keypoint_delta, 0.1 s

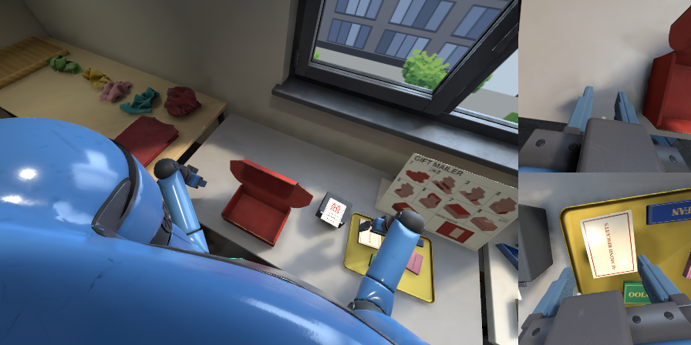R 473 819 222, 5 99 13, 94 0 -34, 94. L -256 737 418, 18 93 33, 88 0 -48, 34. Base. Camera 1661, 0 85 53, 100 0 0

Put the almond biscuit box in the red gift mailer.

R511516507500501500500500500 L500500500 B500500500
